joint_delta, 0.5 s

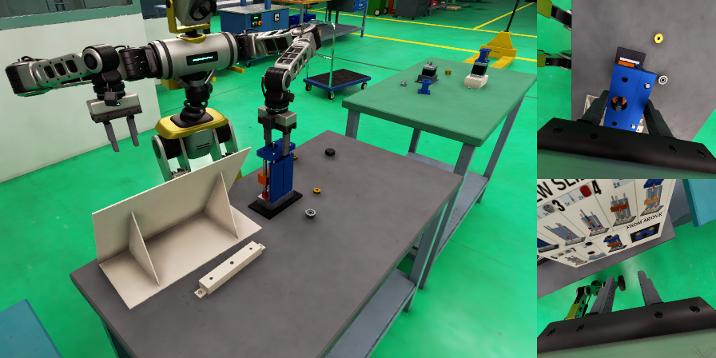R joints 109 81 -91 116 -84 98 -145, 377 -366 293, 14 0 -99, 0 -100 0, 40. L joints 104 13 -108 78 -74 79 -17, 492 35 207, 0 1 -100, 98 20 1, 59. Torso joints 426. Base. Camera 1233 -534 703, -68 49 -55, 59 81 0

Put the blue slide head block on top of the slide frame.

R500501500501500500500500 L489500494502491488501490 B500500500
